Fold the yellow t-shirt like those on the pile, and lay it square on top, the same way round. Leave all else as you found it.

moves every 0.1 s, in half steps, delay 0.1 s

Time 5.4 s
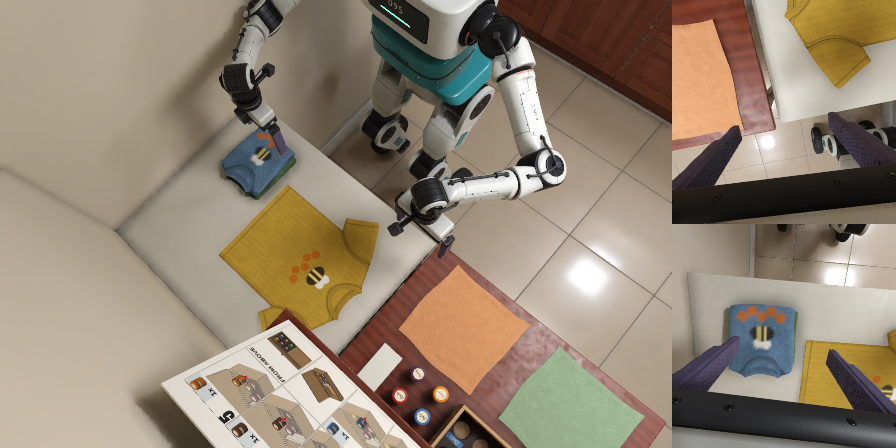C570 R415791417499600499568500427128e420753486 L521792343499600500428499570128e585755366

hold
B500500503
B500500509
B500500519
B500500529
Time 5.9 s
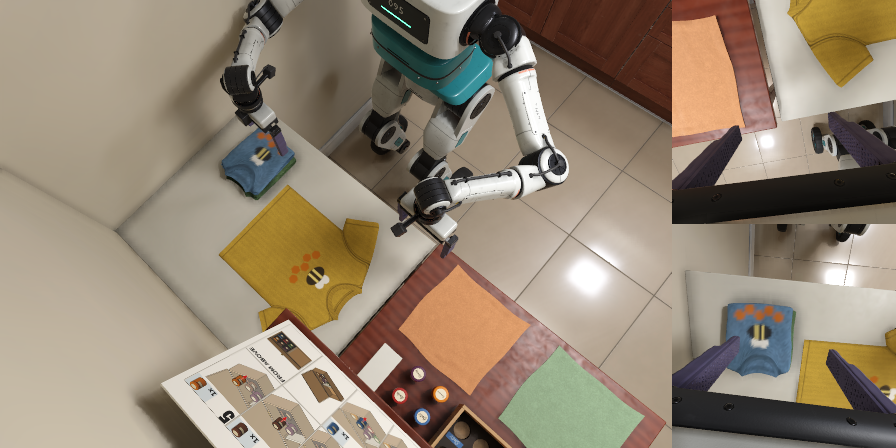C570 R417791413500600499570500429128e420753482 L525792342499600500426499568128e589755368

R502500499 L503500500 B500500538
B500500545
R502500499 L502500499 B500500553
B500500560
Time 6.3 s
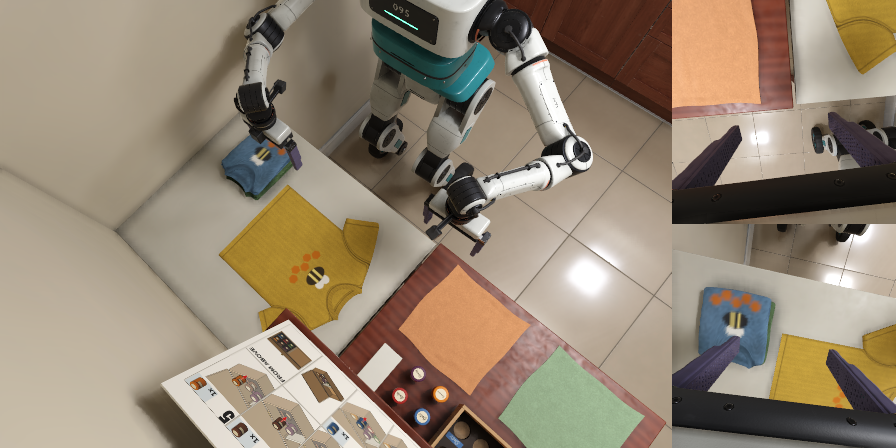C570 R428791398500600499579500439128e422753467 L546792343499600500418499557128e605755376

R502500499 B500500566
L501500502 B500500571
L501500502 B500500576
B500500579
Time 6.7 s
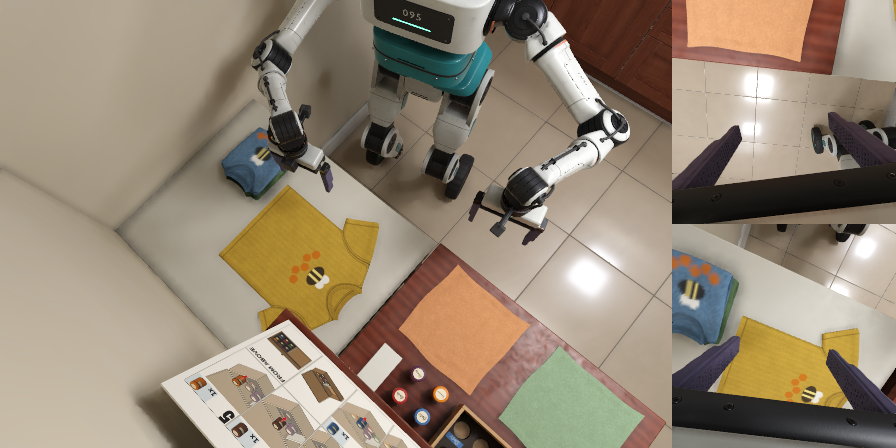C570 R451791378500600499591500457128e430753443 L577792348498600500408499538128e628755394

R502498499 B500500580
B500500580
R500500500 B500500580
L501500502 B500500579
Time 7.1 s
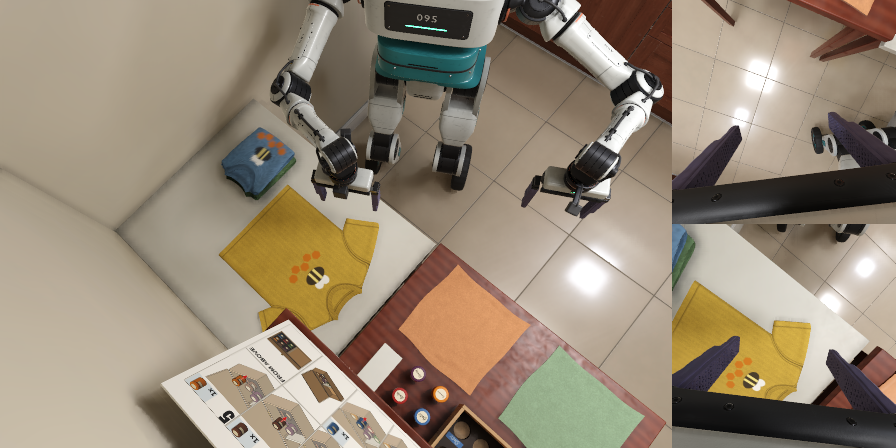C570 R481791361500600500598500481128e445753419 L611792363498600499401498515128e649755420

B500500576
L500500500 B500500572
B500500567
B500500562
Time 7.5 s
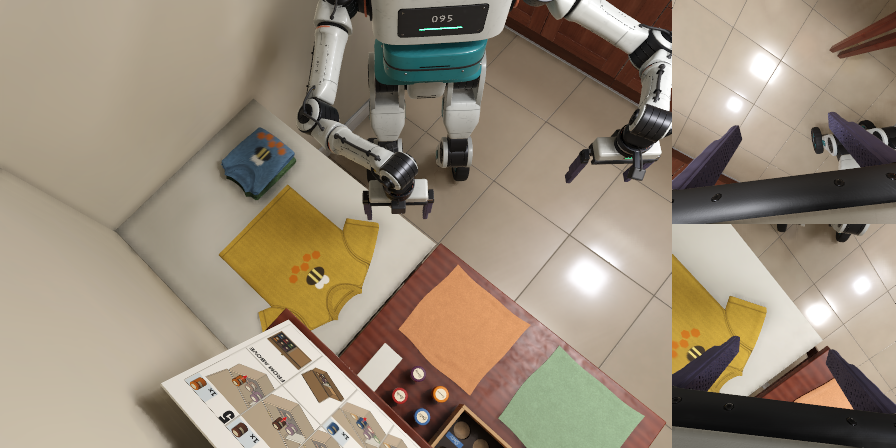C570 R511791352500600499600500503128e463753401 L637793383498600499400498492128e662755447

B500500555
L499500498 B500500547
R497500500 B500500539
B500500530
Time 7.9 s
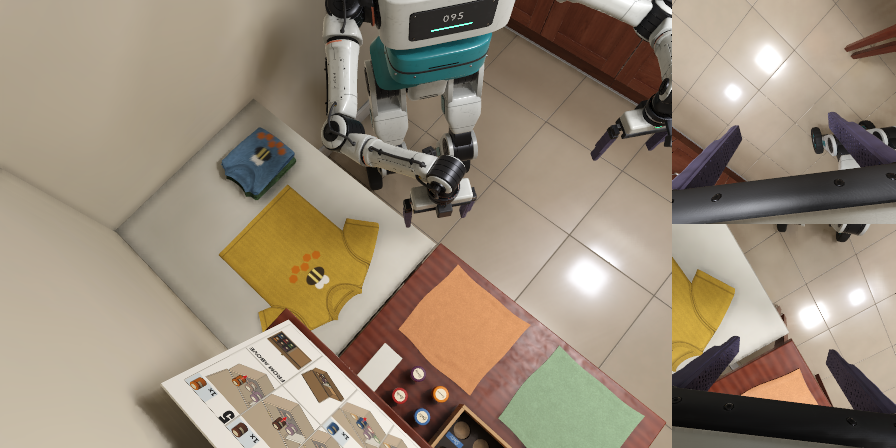C570 R532791350500600499598500518128e477753392 L652793400499600499403498478128e667755466

B500500521
L499500498 B500500511
R497500500 B503500504
B512500500
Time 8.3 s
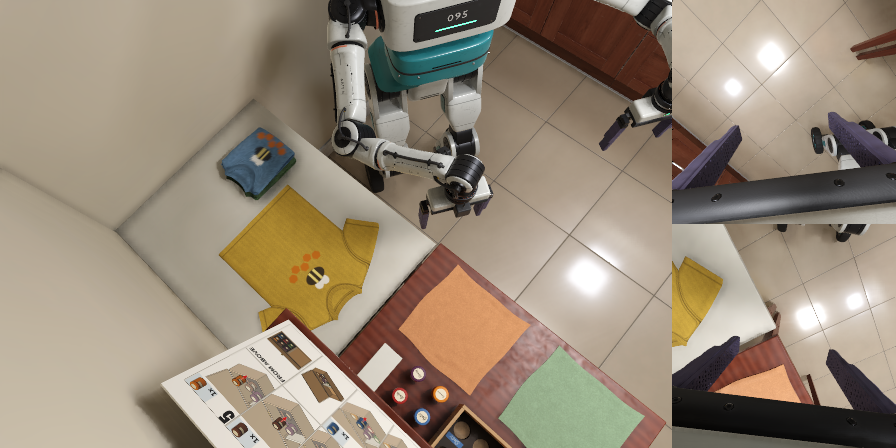C570 R537791350500600499598500522128e481753389 L655793404499600499404498474128e668755471

L499500498 B525500500
B538500500
B549500501
B557500501
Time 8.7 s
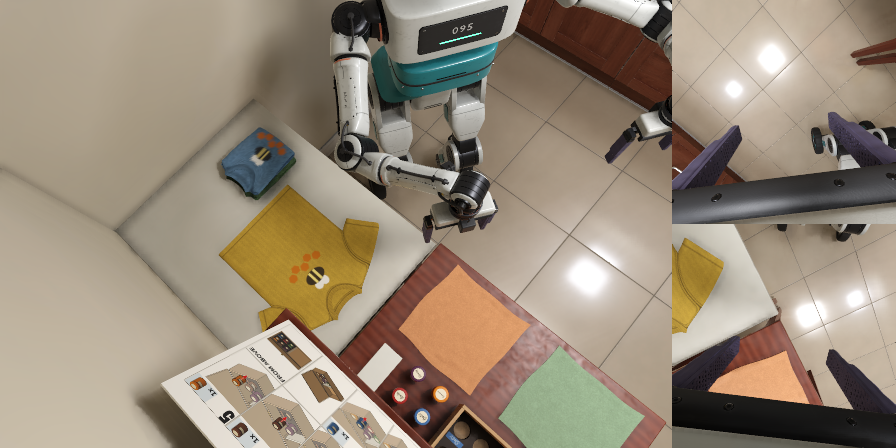C570 R540791335500600499598500522128e484753375 L658792389499600499404499474128e671755456

B560500501
B560500500
B556500500
B549500501
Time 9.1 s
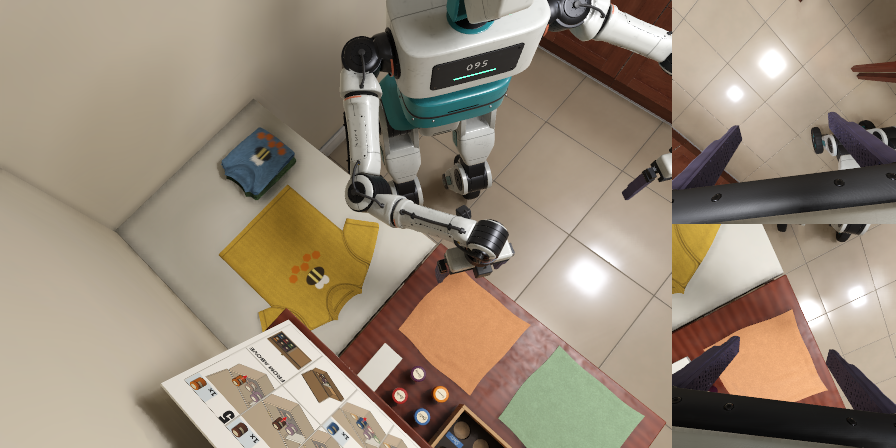C570 R547791310500600499598500522128e490753349 L665793364499600499404499474128e677755431

B539500501
B527500500
B512500500
B502500497
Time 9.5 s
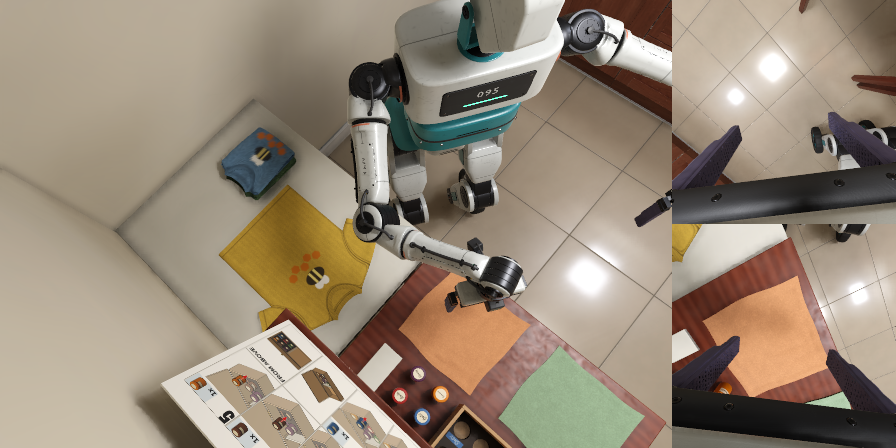C570 R550792297500600500598500522128e493753337 L668793351499600499404499473128e680755419

B499500489
B499500479
L499502496 B500500469
R497502500 B501500460
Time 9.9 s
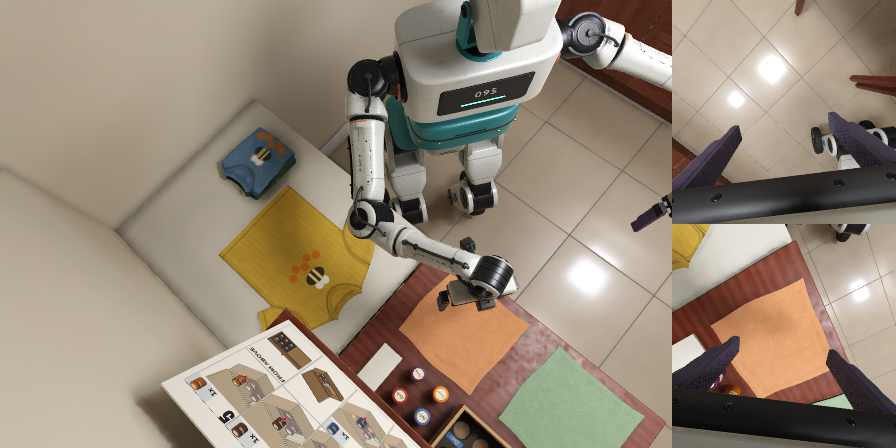C570 R542791298500600499599500516128e487753341 L662793345499600499402499479128e678755412

B501500452
L499500498 B500500445
B500500438
R498498501 B500500432
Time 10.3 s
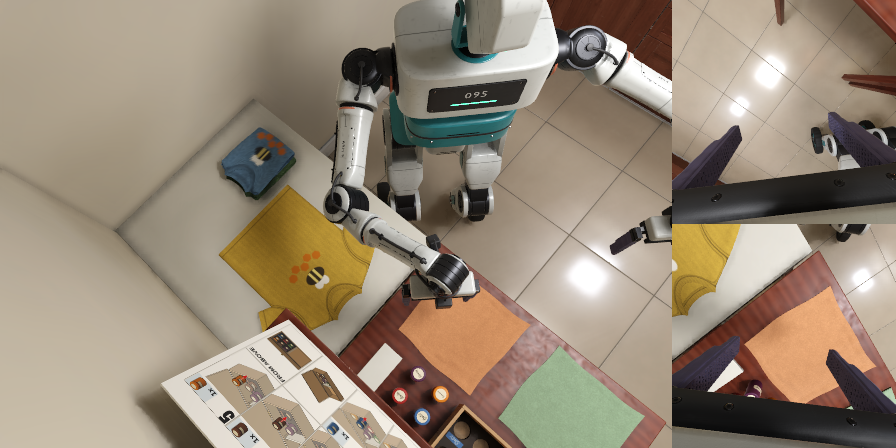C570 R518791301500600499600500500128e472753352 L645793327499600499400499495128e672755390

B500500427
L499500498 B500500423
B500500421
B500500420
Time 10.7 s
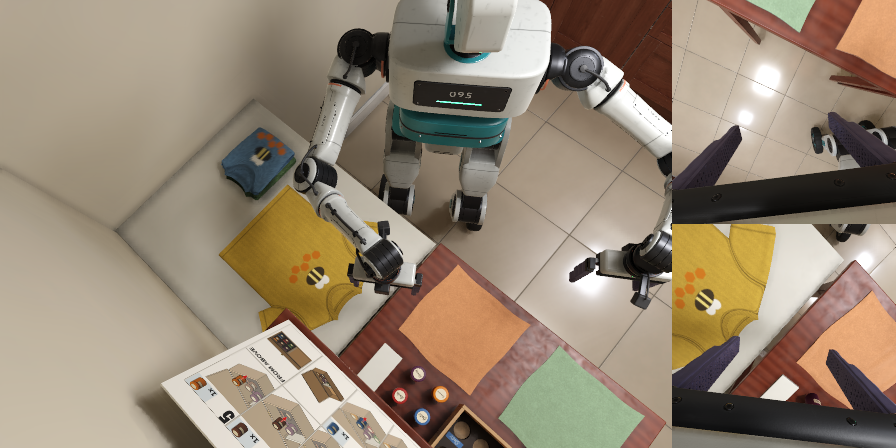C570 R487791311500600499597500477128e454753371 L617793307499600500402499518128e657755362

B500500420
B500500421
B500500424
B500500427
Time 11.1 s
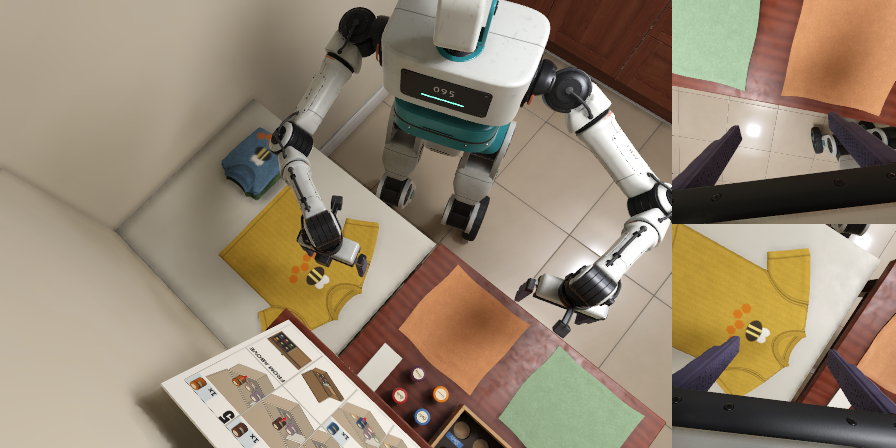C570 R459791329500600499589500454128e440753395 L584793294499600500409499541128e636755338

B500500432
B500500438
B500500445
B500500453
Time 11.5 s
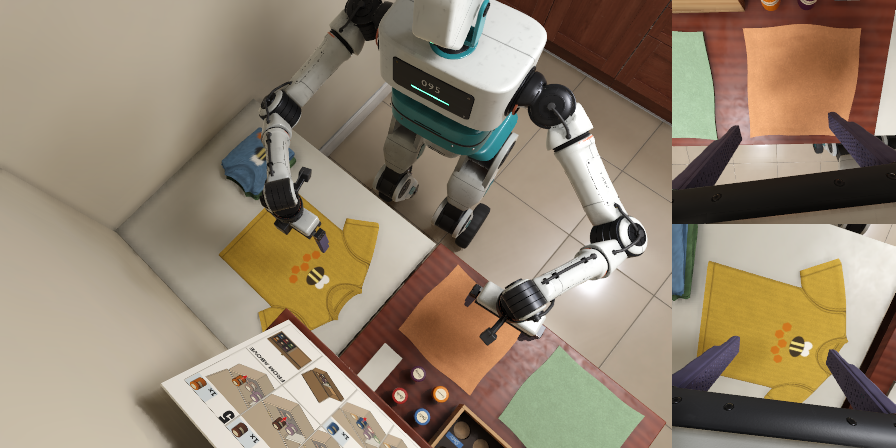C570 R439791348500600499579500438128e434753417 L555793290499600500419499558128e615755323

L503500500 B500500462
R502500499 B500500471
B500500480
B500500490
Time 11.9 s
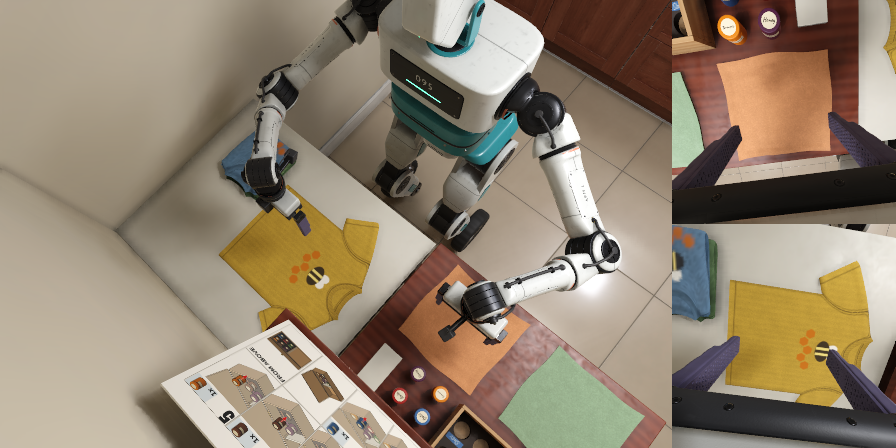C570 R431791358500600499572500431128e432753427 L542793290499600500424499565128e604755317

R500500497 L503500500
hold
hold
hold
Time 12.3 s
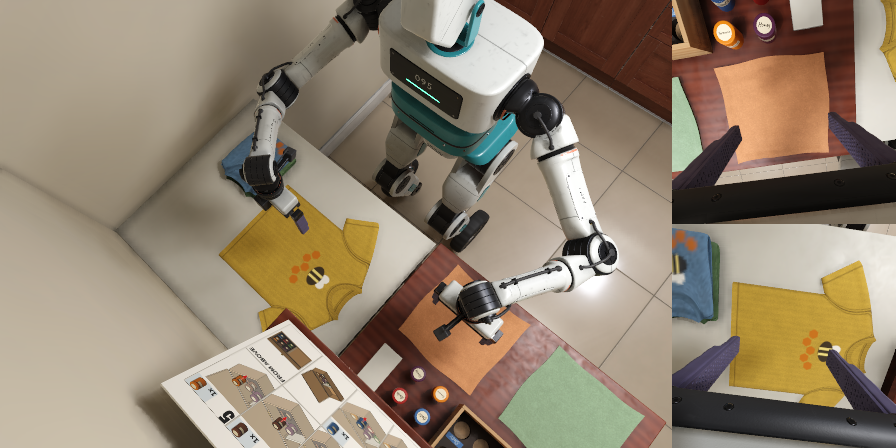C570 R431791358499600499572500431128e433753427 L542793290499600500425499566128e604755317

R498500501500498500460 L498500501500502500460
R498504504500494500460 L491504505500506500460
R495510507500488500460e490496513 L482508510500512500460e492496496
R492514509500482500460e484488518 L475510513500516500500e492490494
R490514510500480500460e481486521 L472512516500520500460e491488495
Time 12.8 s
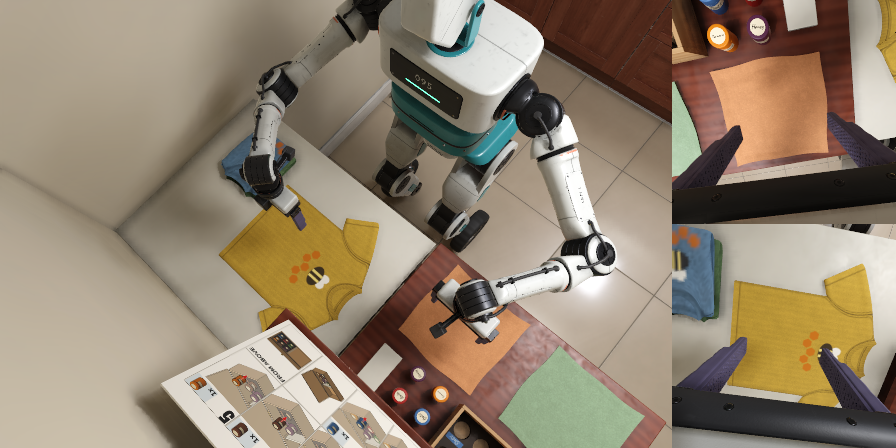C570 R430793359499600499577500436088e431752430 L539794291499600500429499570103e603754316

R492514512500478500460e482486522 L468514518500522500460e488490495
R492516512500476500460e484486524 L467516520500524500460e488490495
R490518516500474500460e482486525 L464518522501526502460e485492494
R488520517499472498476e483486527 L462518523501528502476e476500494
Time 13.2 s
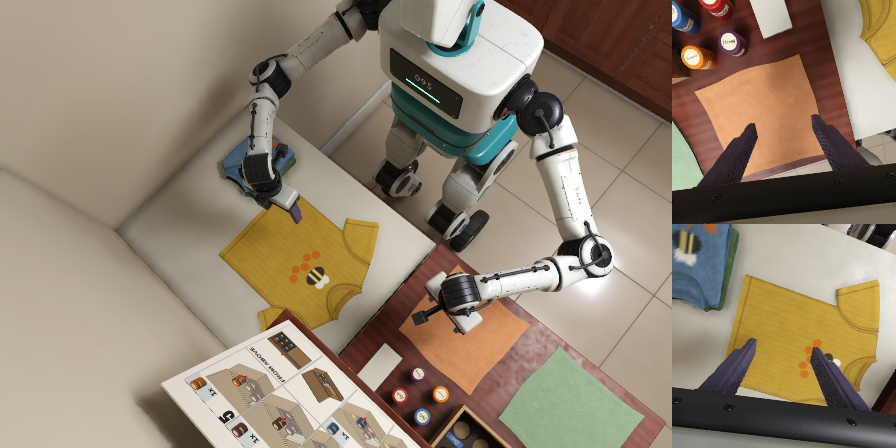C570 R428796361499600499587500450059e427749435 L532797295499600501442499582059e599752315

R487520519499470498500e483488527 L459518526500530500500
R487520519500468500500e488494523 L456520526500530500500
R487520519500468500500 L455522524500532500500
R490522519502468499500 L455522524500532500500
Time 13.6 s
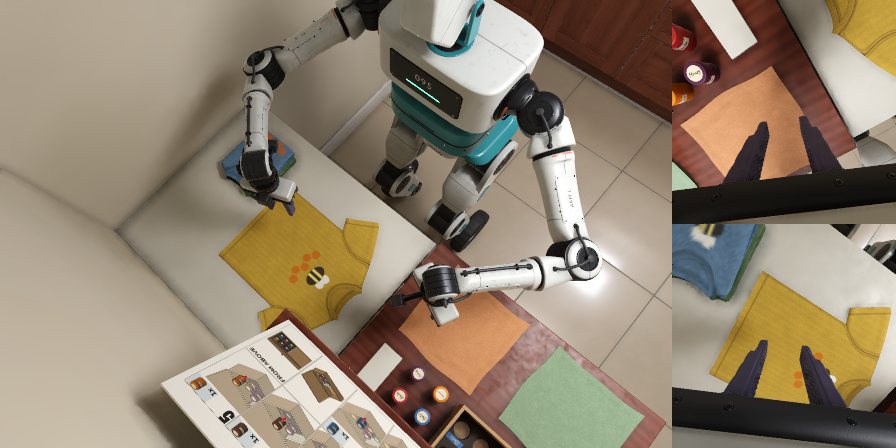C570 R426801365500600499596500472048e424748440 L523801300499600501462499593046e592754314

R488524520500466500500 L453522528498534501500
R487524519500466500500 L453520528498534501500
R485524520500466500500 L455520530501534502500
R485524520500466500500 L453522528501534502500
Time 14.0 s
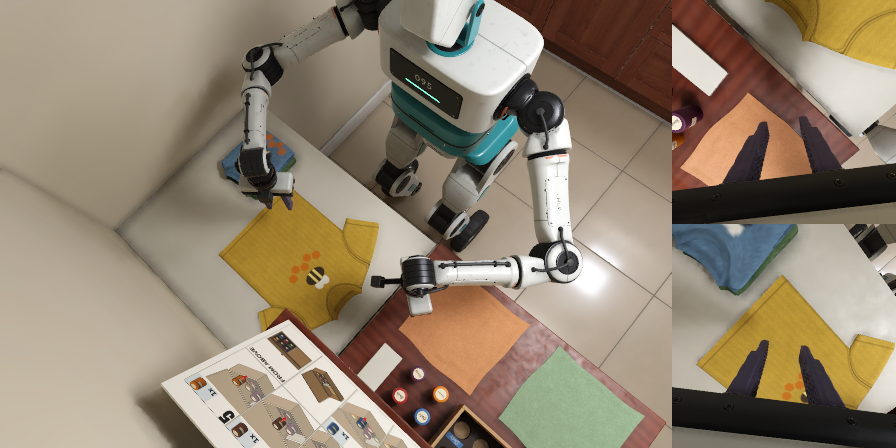C570 R423806368500600499600500497045e423750445 L513806306499600501487499599046e583757314

R484526521500466500500 L453524528500534500500
R484526518500464500500 L453522528500534500500
R484524518500466500500 L453522528500534500500
R487522519500468500500 L453522528498534501500
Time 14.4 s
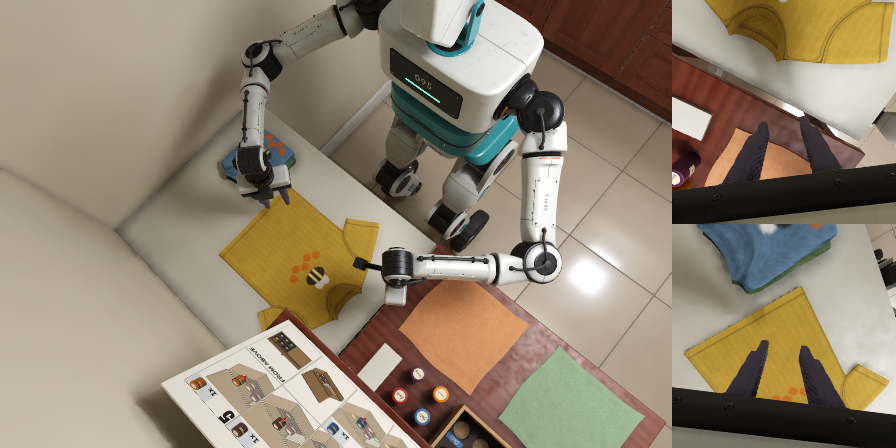C570 R420811372501600499597500524045e421752450 L503811312500600502513498599046e574759315

R487524519500468500500 L453520528498532501500
R488524517500468500500 L455518527500530500500
R488522517500470500500 L459520526501530502500
R488520517500472500500 L462520523501528502500
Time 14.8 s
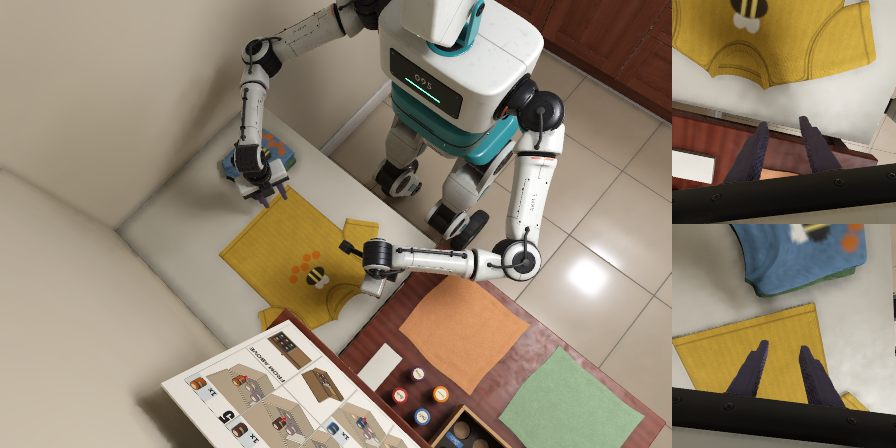C570 R418816376501600499589500546045e421753454 L493815317501600502537498593046e564761318

R491518515500472500500 L465518524498526501500
R490516513500474500500 L465514521498524501500
R490514513500478500500 L470514517500522500500
R492514512500480500500 L473514514500520500500
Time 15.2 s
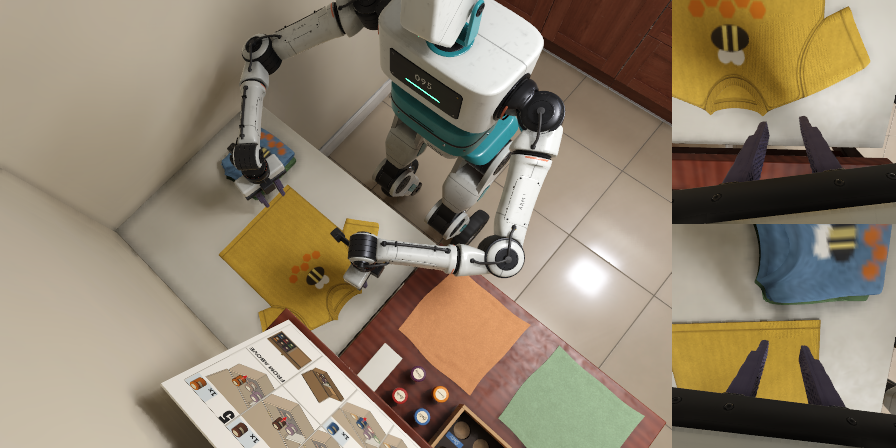C570 R416820379501600500577499563045e420754457 L485819322500600501554499584046e557761320

R493512511498482501500e496496511 L475512513500518500500
R494510508498484501500 L479510512500516500500
R497504505 L488504507
R498502501 L496500501500502503500
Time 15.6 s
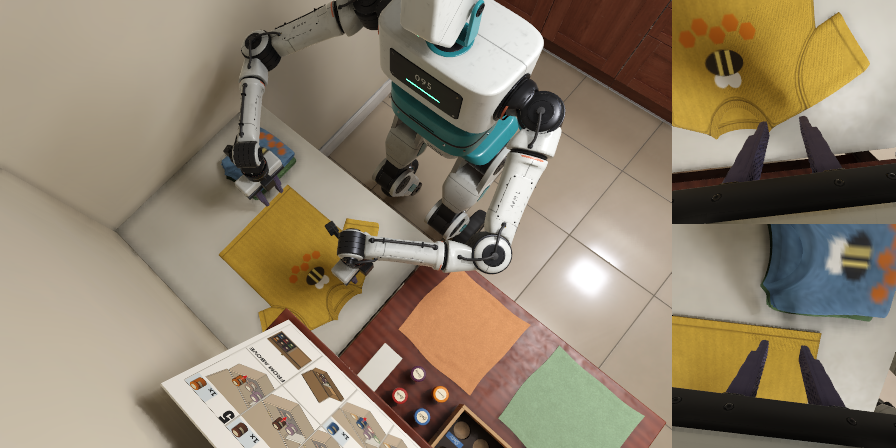C570 R415823381501600499568500573045e420754459 L480822325501600502565498576046e553762322

hold
hold
R500508500 L500510500
R498518501 L500522500
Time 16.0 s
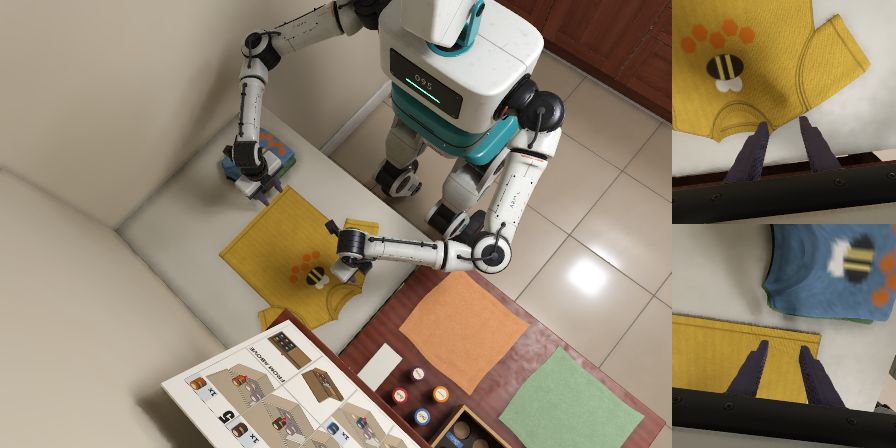C570 R415823381501600499569500573045e420754459 L480822325500600501565499576046e554762322

R496526501 L500528500
R496530501 L499530498
R496532501 L499530498
R497530500 L500528500
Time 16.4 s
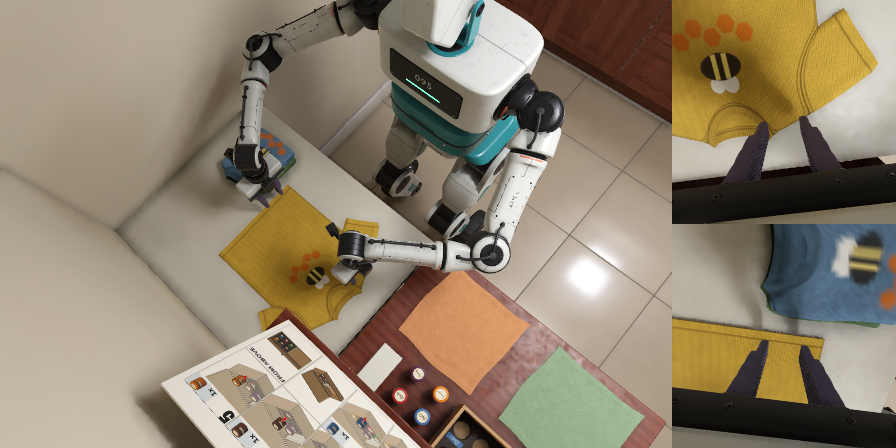C570 R414829382501600499569500573045e421757459 L480828324500600502565499576046e554765323

R499524498 L500524500
R499522498 L502522499
R500518500 L502518499
R501516502 L500514500
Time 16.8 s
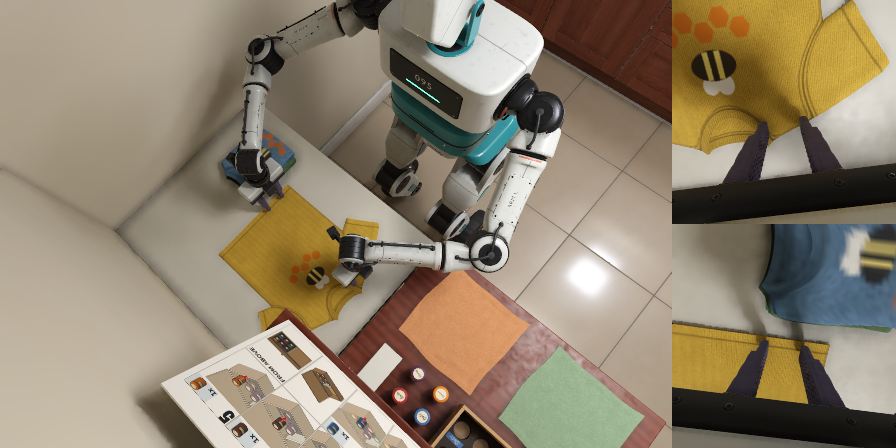C570 R414834381501600499569500573045e422759458 L480833324500600501565499576046e554767324

R500512503 L499512498e499496498
R498510501 L499510498
hold
hold
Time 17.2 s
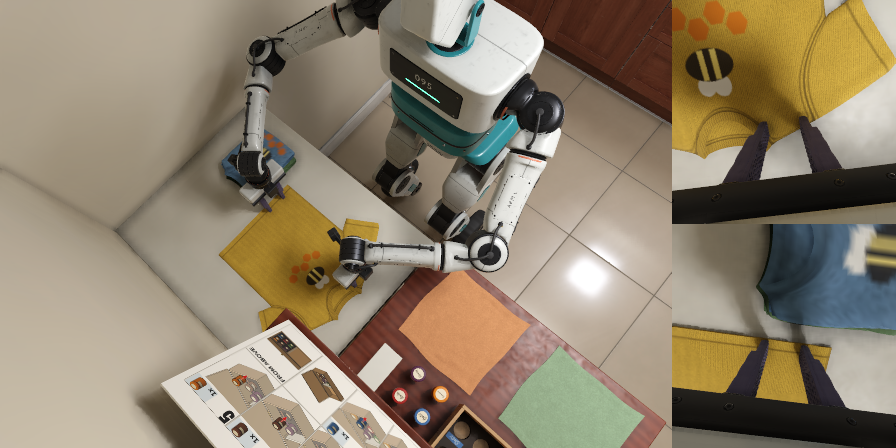C570 R414836382501600499569500573045e422759458 L480835324500600501565499576046e554766324

R500504500 L500504500
R500506500502500499494 L500506500500500500495
hold
L500506500502500499495
hold
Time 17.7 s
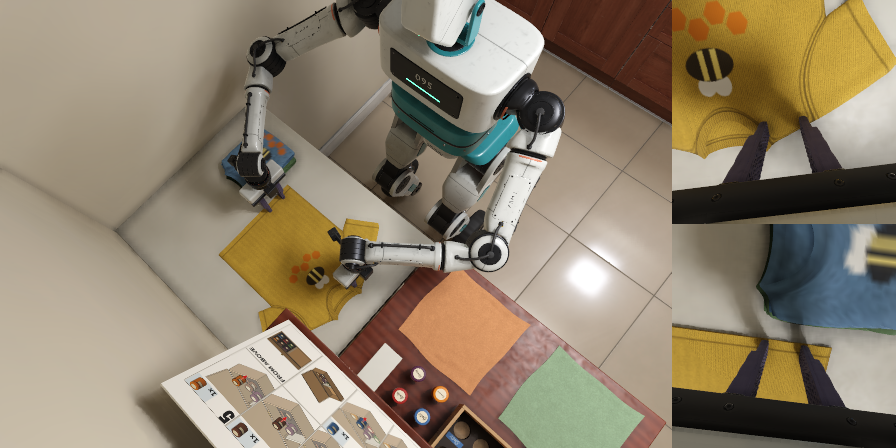C570 R414836382501600499569500573045e422760458 L480835324500600501565499576041e554766324

hold
hold
R500506500500500500495 L503506500500500500494
hold
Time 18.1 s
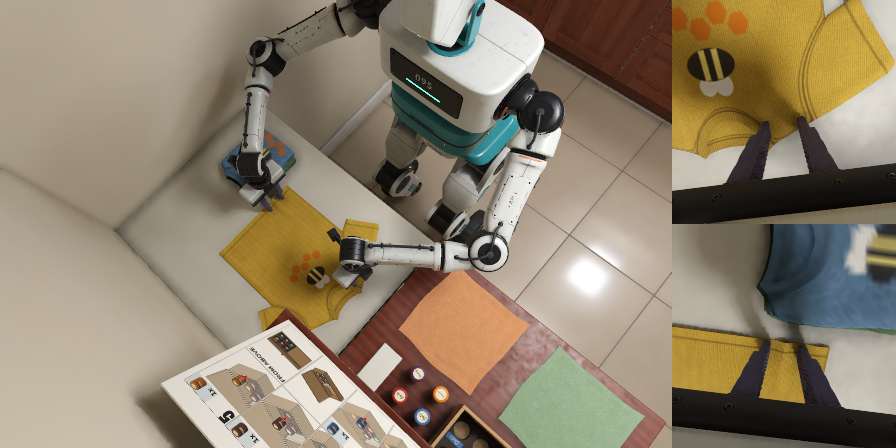C570 R414836381501600499569500573035e422760458 L480835324500600501565499576035e554766324

hold
L502506499500500497500
R500506503500500500495 L503506500500500497495
hold
